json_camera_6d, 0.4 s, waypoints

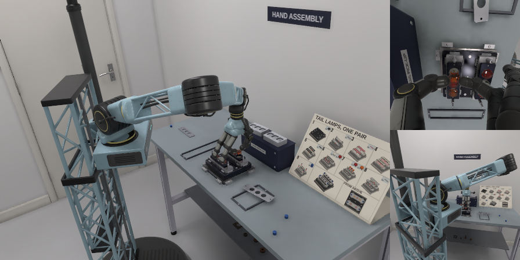R 206 100 1587, 9 89 44, -86 29 -42, 18, tips 0 -23 158, 30 111 167, 0 18 160, -30 112 167. Base. Camera 936, -10 -88 -46
{"arm": {"position": [0.206, 0.100, 1.587], "rotation": [0.501, 0.345, -0.793, -0.861, 0.291, -0.417], "gripper": 0.018, "thumb": [0.000, -0.023, 0.158], "index": [0.030, 0.111, 0.167], "middle": [0.000, 0.018, 0.160], "ring": [-0.030, 0.112, 0.167]}, "base": [0.000, 0.000, 0.000]}

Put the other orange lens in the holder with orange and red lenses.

{"arm": {"position": [0.206, 0.107, 1.590], "rotation": [0.501, 0.348, -0.792, -0.862, 0.285, -0.419], "gripper": 0.003, "thumb": [0.000, -0.022, 0.157], "index": [0.030, 0.111, 0.167], "middle": [0.000, 0.016, 0.159], "ring": [-0.030, 0.111, 0.167]}, "base": [0.000, 0.000, 0.000]}
